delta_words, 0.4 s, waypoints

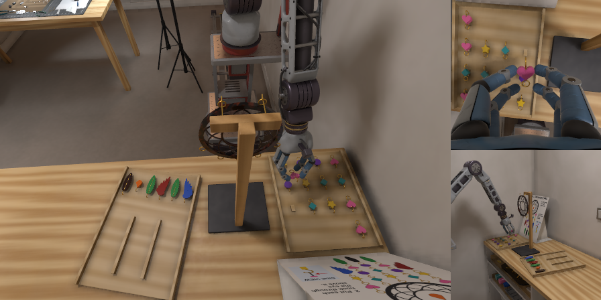R 193 613 327, 9 92 -38, -98 2 -17, 26, tips 19 -21 147, 18 22 146, -18 20 146, -18 -19 146. Base. Camera 1551, -2 83 56, 100 2 0

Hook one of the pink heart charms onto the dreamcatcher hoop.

R left 12 up 29 away 37 tipnear 13 ccw 2 tipright 1 close 3t500501500i500499500m500500500r500500500 B501500500
